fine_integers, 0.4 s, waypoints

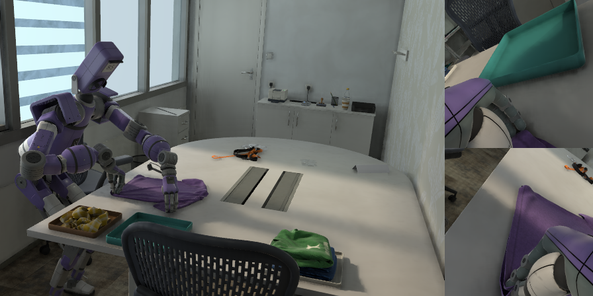R 339 -136 28, -2 -9 -100, 21 97 -9, 0, tips 13 45 125, 23 51 126, 3 47 125, -13 47 122. L 639 -198 17, 3 -4 -100, -55 84 -5, 32, tips 14 -23 124, 21 -70 125, 4 -70 125, -12 -70 122. Base. Camera 1359 -1879 782, -27 93 -26, 95 29 6
33947,-13649,2824,-3285,-31151,1386,0,1310,4532,12455,2302,5117,12598,335,4664,12520,-1267,4695,12173,63919,-19788,1659,-8943,29952,-750,3223,1433,-2311,12392,2108,-7021,12541,369,-7047,12495,-1229,-7033,12191,0,0,0

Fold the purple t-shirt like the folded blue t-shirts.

33968,-13666,2818,-3286,-31148,1388,0,1889,7386,11057,1836,3021,11622,507,3783,12017,-1265,4749,12168,63910,-19814,1498,-8943,29950,-780,1964,1469,-2872,12387,2108,-6150,12543,370,-6345,12498,-1229,-5978,12193,0,0,-1
